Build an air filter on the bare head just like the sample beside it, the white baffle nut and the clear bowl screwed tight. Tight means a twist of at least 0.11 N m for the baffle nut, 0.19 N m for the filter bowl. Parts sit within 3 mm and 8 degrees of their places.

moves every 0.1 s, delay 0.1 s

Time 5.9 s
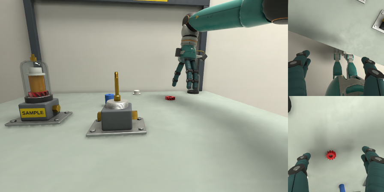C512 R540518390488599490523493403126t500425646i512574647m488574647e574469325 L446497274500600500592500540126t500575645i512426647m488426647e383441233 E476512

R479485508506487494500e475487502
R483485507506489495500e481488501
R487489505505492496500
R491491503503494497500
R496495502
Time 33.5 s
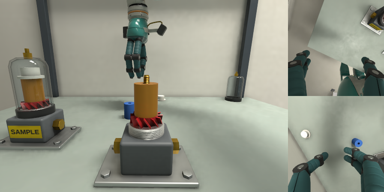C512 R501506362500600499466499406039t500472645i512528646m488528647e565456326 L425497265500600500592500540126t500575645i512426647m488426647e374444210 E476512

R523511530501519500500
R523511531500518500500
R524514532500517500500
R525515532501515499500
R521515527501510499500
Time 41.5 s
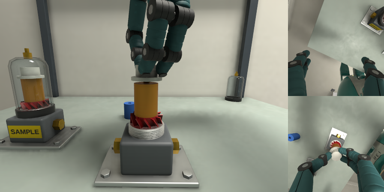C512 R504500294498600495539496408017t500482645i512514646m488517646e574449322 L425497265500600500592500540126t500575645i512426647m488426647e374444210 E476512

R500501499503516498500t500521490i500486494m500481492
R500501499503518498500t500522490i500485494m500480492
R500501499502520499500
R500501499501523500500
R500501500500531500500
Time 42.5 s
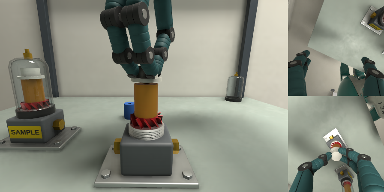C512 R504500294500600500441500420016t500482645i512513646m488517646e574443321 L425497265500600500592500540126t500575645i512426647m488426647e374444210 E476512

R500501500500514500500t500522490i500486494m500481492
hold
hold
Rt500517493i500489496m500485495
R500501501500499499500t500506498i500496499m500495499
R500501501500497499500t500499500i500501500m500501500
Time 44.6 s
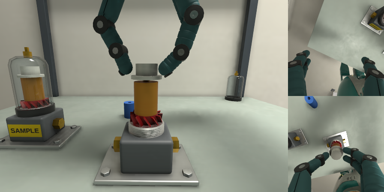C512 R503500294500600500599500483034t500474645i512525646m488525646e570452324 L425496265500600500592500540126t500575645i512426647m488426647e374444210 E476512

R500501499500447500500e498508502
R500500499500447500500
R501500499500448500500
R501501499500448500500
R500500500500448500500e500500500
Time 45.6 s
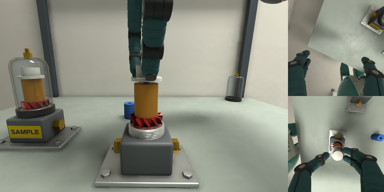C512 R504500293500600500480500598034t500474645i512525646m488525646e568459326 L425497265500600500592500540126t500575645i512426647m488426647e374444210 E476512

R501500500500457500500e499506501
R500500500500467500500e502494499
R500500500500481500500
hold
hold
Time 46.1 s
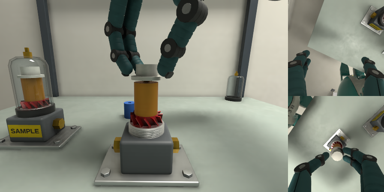C512 R504500293500600500428500570034t500474645i512525646m488525646e569457326 L425496265500600500592500540126t500575645i512426647m488426647e374444210 E476512

hold
Rt500505500i500496500m500496500
hold
Rt500505500i500496500m500496500
Rt500505500i500496500m500496500
Rt500505500i500496500m500501500
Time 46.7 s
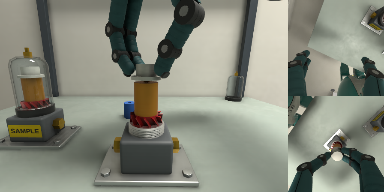C512 R504500293500600500429500570025t500480645i512521646m488522646e569458326 L425496265500600500592500540126t500575645i512426647m488426647e374444210 E476512

Rt500505500i500501500m500501500
Rt500504499i500497499m500496499
Rt500511495i500490497m500489497
Rt500515493i500485495m500485496
hold
R500500500500501500500t500516493i500485495m500485495
R500500500500503500500
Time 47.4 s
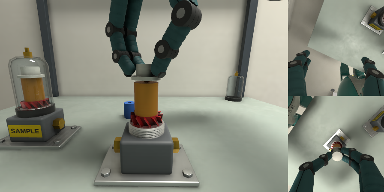C512 R504500293500600500429500570020t500483645i512520647m488522647e569458326 L425496265500600500592500540126t500575645i512426647m488426647e374444210 E476512

R500500500500508500500t500515493i500486495
R500500501500515499500
R500500501499527499500e502491498
R499500501499542500500t500516493i500485495
R499500501499551500500t500518492i500484494m500483494
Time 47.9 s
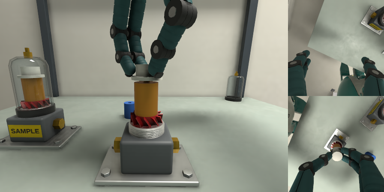C512 R504500293500600500447500585020t500483645i512520647m488521647e569456325 L425496265500600500592500540126t500575645i512426647m488426647e374444210 E476512

R500500501499554500500t500521490i500482493m500482493
R500500501500554500500t500522490i500481493m500481493e502489497
R500500502500554499500
R500500502499554500500
R501500502499554500500e504491498
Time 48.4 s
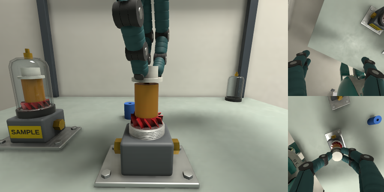C512 R503501293500600501531499595020t500483645i512520647m488521647e570451324 L425497265500600500592500540126t500575645i512426647m488426647e374444210 E476512

R501500502499554500500
R501500502499554500500e504490496
R501500502500554501500
R502500502500554501500
R502500502500554501500e505489495
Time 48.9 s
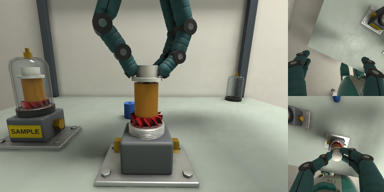C512 R503500294500600500599500516020t500483645i512519647m488521646e572446322 L425497265500600500592500540126t500575645i512426647m488426647e374444210 E476512

R502500501500554500500
R502500501500554500500
R502500501500554501500
R502500501500554501500e505490495
R502500501500553501500
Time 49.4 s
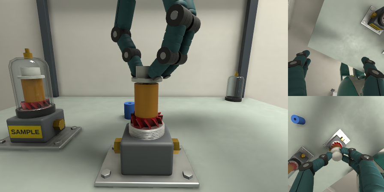C512 R504501295500600500567500426020t500483645i512519647m488521647e573442320 L425497265500600500592500540126t500575645i512426647m488426647e374444210 E476512

R502500501500553500500
R502500500501554500500
R502500500501554500500e502490495
R502500500501554500500
R501500500501548500500
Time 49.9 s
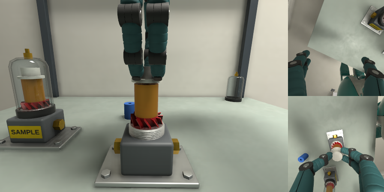C512 R505501294500600499475499403020t500484645i512520647m488521647e575437318 L425497265500600500592500540126t500575645i512426647m488426647e374444210 E476512

R501500500501538500500e501491496
R501500501501524500500
R501500501501511500500
hold
hold
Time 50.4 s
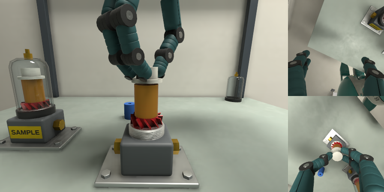C512 R505501294499600499426499433020t500484645i512520647m488522647e575434317 L425497265500600500592500540126t500575645i512426647m488426647e374444210 E476512

R501500501501499499500i500482493
R501500501501498499500t500514493i500487495m500486495
R500500501501497499500t500501498i500497498m500496498
R500500501501494499500t500491500i500504499m500502499
R500500501501484500500t500490501i500505500m500503500
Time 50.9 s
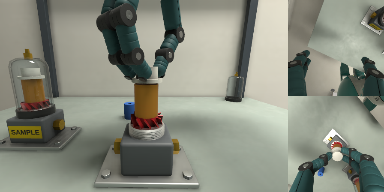C512 R505501294500600500427500432022t500483645i512521647m488522647e575434317 L425497265500600500592500540126t500575645i512426647m488426647e374444210 E476512

R500500501500473500500t500490501i500505500m500503500
R500500501500461500500t500496500i500502500
R499500500500452500500t500499500e499506503
R498500500501449500500t500501500
R498500500501448500500
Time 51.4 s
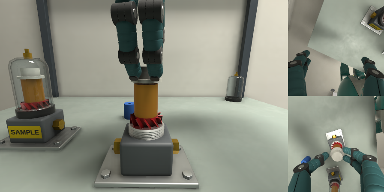C512 R505501294500600500483500401035t500473645i512525646m488525646e575436318 L425497265500600500592500540126t500575645i512426647m488426647e374444210 E476512

R499500500500448500500
R500500500500448499500e496507503
R499500499500448499500
R499500499500447500500
R499500499500447500500
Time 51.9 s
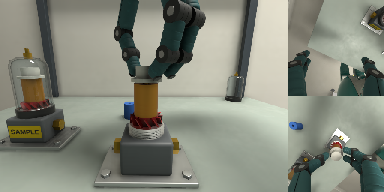C512 R504501294500600500571500430034t500474645i512525646m488525646e573441320 L425497265500600500592500540126t500575645i512426647m488426647e374444210 E476512

R500500499500448500500e499507503
R499500499500448500500
R499500499500448500500
R500500499500448500500e498508503
R500500500500448500500
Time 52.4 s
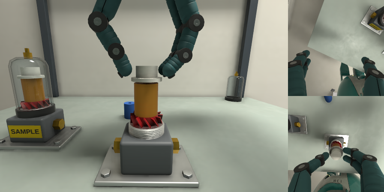C512 R504500294500600500600500509034t500474645i512525646m488525646e572446322 L425496265500600500592500540126t500575645i512426647m488426647e374444210 E476512

R501500500500448500500
R501500499500448500500
R500500499500448500500e498506502
R500500499500447500500
R500500500500447501500
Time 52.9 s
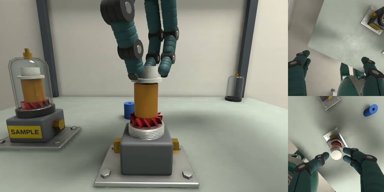C512 R504500294500600500541500591034t500474645i512525646m488525646e571450324 L425497265500600500592500540126t500575645i512426647m488426647e374444210 E476512

R501500500500448500500
R501500500500448500500
R500500500500449500500e498508502
R500500500500457500500
R501500501501467500500
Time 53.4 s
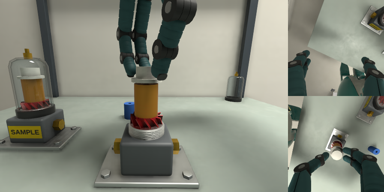C512 R504500293500600500450500586034t500474645i512525646m488525646e570456325 L425497265500600500592500540126t500575645i512426647m488426647e374444210 E476512

R501500501500481500500
R500500500
hold
hold
Rt500504500i500497500m500496500
Ri500496500m500495500
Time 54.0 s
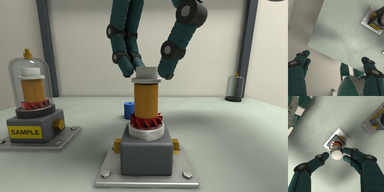C512 R504500294500600500431500573034t500474645i512525646m488525646e570458325 L425497265500600500592500540126t500575645i512426647m488426647e374444210 E476512

Rt500504500i500496500
Rt500504500i500496500m500495500
Rt500504500i500496500m500495500
Rt500504500i500496500m500495500
Rt500504500i500499500m500501500
Rt500507497i500495498m500494498
Rt500515493i500488496m500487495
Rt500522489i500482493m500481492
Rm500482493
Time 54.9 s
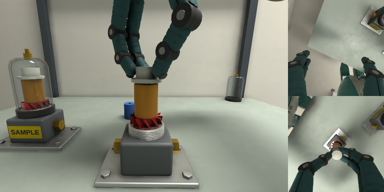C512 R504500294500600500431500573019t500482645i512519646m488518646e570458325 L425497265500600500592500540126t500575645i512426647m488426647e374444210 E476512

R500500500500502500500
R500500500500505500500
R500499500500512500500
R499499500500520500500
R499500500500534500500e501491498
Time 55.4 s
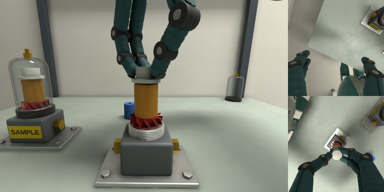C512 R504501294500600500441500581017t500483644i512518646m488516646e570458325 L425497265500600500592500540126t500575645i512426647m488426647e374444210 E476512

R499500500500547500500
R499500500500552500500
R499500500500553500500e503490498
R499500500500554500500
R499500500500554500500
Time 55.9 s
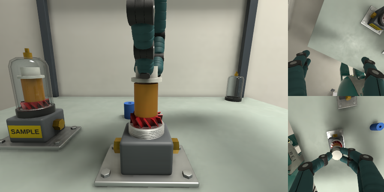C512 R504500293500600500524500597017t500483644i512518646m488516646e571452324 L425496265500600500592500540126t500575645i512426647m488426647e374444210 E476512

R500500501500554500500e503489498
R500500501500553500500
R500500501500553500500
R500500501500554500500e503490497
R500500501500554500500
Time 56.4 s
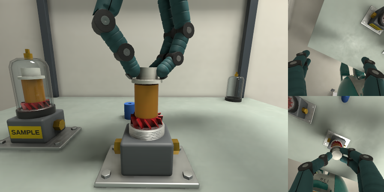C512 R503501294500600500594500534017t500483644i512517646m488516646e571448323 L425497265500600500592500540126t500575645i512426647m488426647e374444210 E476512

R501500501500553500500
R501500501500553500500e503489496
R501500501500554500500
R501500501500554500500
R501500501500553500500
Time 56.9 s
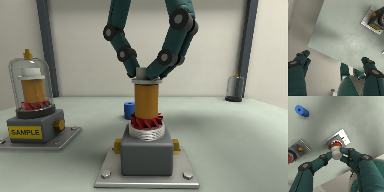C512 R503501294500600500580500439017t500483644i512517646m488516646e572442321 L425497265500600500592500540126t500575645i512426647m488426647e374444210 E476512

R502500501500553500500e503489495
R502500501500554500500
R502500500500554500500
R502500500500553500500
R502500500500553500500e502490495
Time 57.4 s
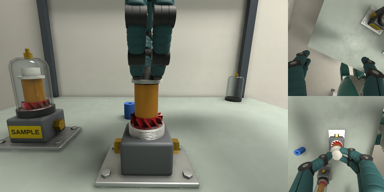C512 R504501294500600500503500400017t500483644i512517646m488516646e573438319 L425497265500600500592500540126t500575645i512426647m488426647e374444210 E476512

R502500500500552500500
R501500500500543500500
R501500500500531500500
R501500500500516500500
hold
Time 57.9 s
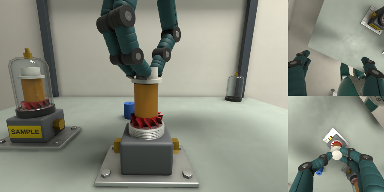C512 R504501294500600500427500432017t500483644i512518646m488516646e574434317 L425497265500600500592500540126t500575645i512426647m488426647e374444210 E476512

R500500500500501500500
hold
hold
Rt500516494i500487496m500487496
R501500500500499500500t500505498i500495499m500496499
R501500500500497500500t500499500i500501500m500501500
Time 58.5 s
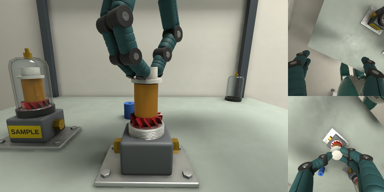C512 R504501294500600500425500433017t500483644i512518646m488517646e574434317 L425497265500600500592500540126t500575645i512426647m488426647e374444210 E476512

R500500500500494500500t500498500i500502500m500502500
R500500500500485500500t500497500i500503500m500503500
R500500501500474500500t500496500i500504500m500503500e500502501
R499500501500461500500t500495500i500505500m500506500
R499500500500453500500t500496501i500503500m500506500
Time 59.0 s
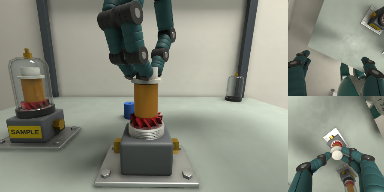C512 R504501294500600500448500414026t500478645i512522646m488521647e574435317 L425497265500600500592500540126t500575645i512426647m488426647e374444210 E476512

R499501500500449500500t500497501m500503500
R499500500500448500500e498507503
R499500499500448500500t500499500
R499500499501448500500t500499500
R499500500501448500500
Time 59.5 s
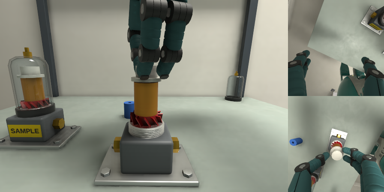C512 R504500294500600500539500408033t500475646i512524646m488525647e573439319 L425496265500600500592500540126t500575645i512426647m488426647e374444210 E476512

R500500500500447500500e498508503
R500500499500447500500
R500500499500448500500
R500500499500448500500e498506502
R499500499500448500500
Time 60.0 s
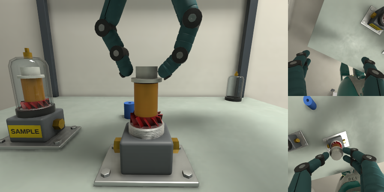C512 R503500294500600500598500480034t500474646i512524646m488525647e572444322 L425496265500600500592500540126t500575645i512426647m488426647e374444210 E476512

R500500499500448500500
R500500499500448500500
R501500499500448500500
R501500499500448500500e499507502
R501500499500448500500
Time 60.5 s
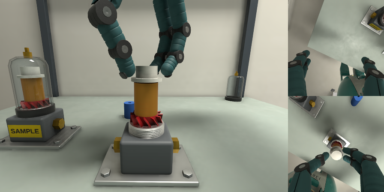C512 R504500294500600500579500562034t500474646i512524646m488525647e571449323 L425496265500600500592500540126t500575645i512426647m488426647e374444210 E476512

R501500499501448500500
R501501500500448500500
R500500500500448500500e499507502
R500500500500448500500
R501500500500449500500
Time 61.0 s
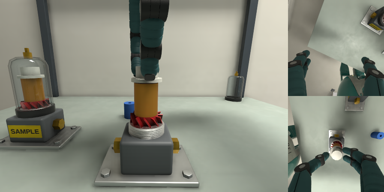C512 R504500293500600500485500599034t500474646i512524646m488525647e570453324 L425496265500600500592500540126t500575645i512426647m488426647e374444210 E476512

R501501500500456500500
R500500501500467500500
R500500500500482500500
R500500500500494500500
hold
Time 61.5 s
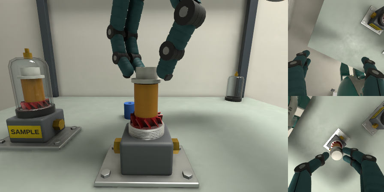C512 R504501293500600500432500573034t500474646i512524646m488525647e569458325 L425497265500600500592500540126t500575645i512426647m488426647e374444210 E476512

R500500500500500500500
Rt500504500i500496500m500496500
Rt500505500i500495500m500495500
Rt500505500m500495500
Rt500505500i500495500m500495500
Rt500505500i500495500m500495500
Rt500505500i500501500m500500499
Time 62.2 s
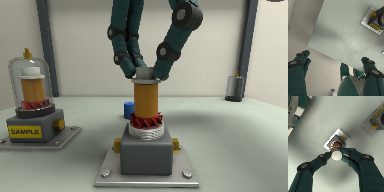C512 R504501294500600500432500573023t500480646i512520647m488520647e569458325 L425497265500600500592500540126t500575645i512426647m488426647e374444210 E476512

Rt500505498i500497499m500496498
Rt500513494i500490496m500489496
Rt500520490i500482493m500483494
Rt500521490i500482493m500482494
Rt500521490
R500499500500502500500
R500500500500505500500
R500500500500512500500
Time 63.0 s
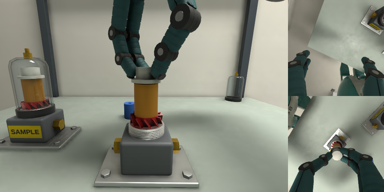C512 R504501293500600500433500574017t500483645i512517646m488518646e569458325 L425497265500600500592500540126t500575645i512426647m488426647e374444210 E476512

R500499500500520500500e501492498
R500500500500534500500
R500500501500546500500
R499500501500552500500
R500500501500554500500e503488497
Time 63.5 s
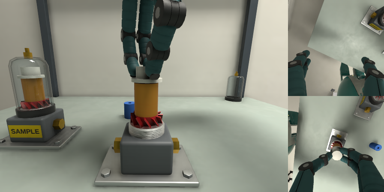C512 R504501293500600500467500594017t500483645i512517646m488517646e570455325 L425496265500600500592500540126t500575645i512426647m488426647e374444210 E476512

R500500501500554500500
R500500501500553500500
R500500501500553500500e503491498
R501500502500554500500
R501500502500554500500e503489496
